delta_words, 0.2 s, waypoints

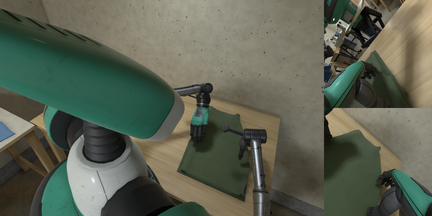R 348 711 575, -1 100 0, 47 1 88, 70, tips 15 4 125, 21 90 126, 4 89 125, -13 90 122, -27 92 108. L 167 712 674, 19 98 -10, 48 -1 88, 71, tips 15 -4 125, 21 -89 125, 4 -90 126, -12 -90 122, -28 -91 109. Base. Camera 762, -1 63 78, 100 1 0

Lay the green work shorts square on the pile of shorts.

R right 0 tipaway 0 open 1t500500500i499499500r500500500l499500500 L left 1 away 1 close 1t500500500i500500500m500500500r500500500l500499500 B500500499
